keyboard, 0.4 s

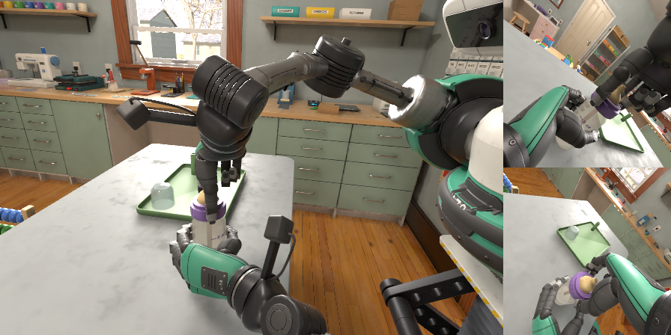R -59 234 390, 0 100 0, -22 0 97, 51, tips 15 11 124, 24 78 125, 6 77 125, -10 40 64, -21 39 58. L -60 291 389, -8 18 98, 100 1 8, 48, tips 16 -15 124, 21 -78 125, 4 -79 126, -12 -80 122, -28 -76 109. Base. Camera 1174, 2 39 92, 100 -5 0

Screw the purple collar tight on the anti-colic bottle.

R> e3 x16 thumb 1 12 -5 index 0 -9 -2 middle 0 -6 -2 ring 0 0 -2 little 1 0 -2 L> x15
